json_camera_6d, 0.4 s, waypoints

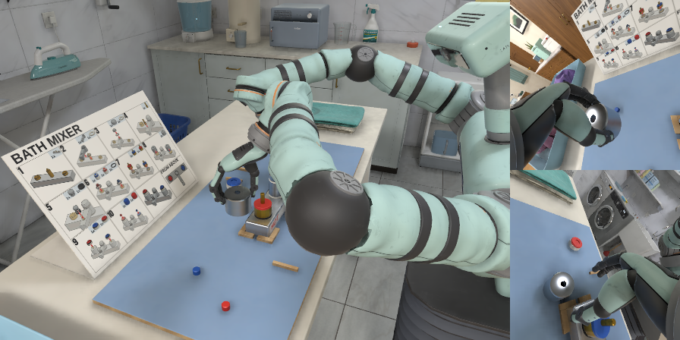R 83 -68 1069, 3 87 49, 96 -15 21, 70, tips 12 -2 104, 20 81 105, 5 81 105. L -34 47 730, 3 87 50, 97 -15 20, 43, tips 13 -12 104, 20 -66 105, 5 -68 105. Base. Camera 587, -3 -87 -50
{"right": {"position": [0.083, -0.068, 1.069], "rotation": [-0.261, -0.469, 0.843, 0.965, -0.154, 0.213], "gripper": 0.070, "thumb": [0.012, -0.002, 0.104], "index": [0.020, 0.081, 0.105], "middle": [0.005, 0.081, 0.105]}, "left": {"position": [-0.034, 0.047, 0.730], "rotation": [-0.248, -0.476, 0.844, 0.968, -0.145, 0.203], "gripper": 0.043, "thumb": [0.013, -0.012, 0.104], "index": [0.020, -0.066, 0.105], "middle": [0.005, -0.068, 0.105]}, "base": [0.000, 0.000, 0.000]}

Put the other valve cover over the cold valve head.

{"right": {"position": [0.084, -0.059, 1.105], "rotation": [-0.338, -0.458, 0.822, 0.941, -0.194, 0.279], "gripper": 0.072, "thumb": [0.012, -0.003, 0.104], "index": [0.020, 0.081, 0.105], "middle": [0.005, 0.081, 0.105]}, "left": {"position": [-0.034, 0.047, 0.730], "rotation": [-0.248, -0.475, 0.844, 0.968, -0.144, 0.204], "gripper": 0.028, "thumb": [0.013, -0.028, 0.101], "index": [0.019, -0.059, 0.104], "middle": [0.005, -0.060, 0.103]}, "base": [0.000, 0.000, 0.000]}
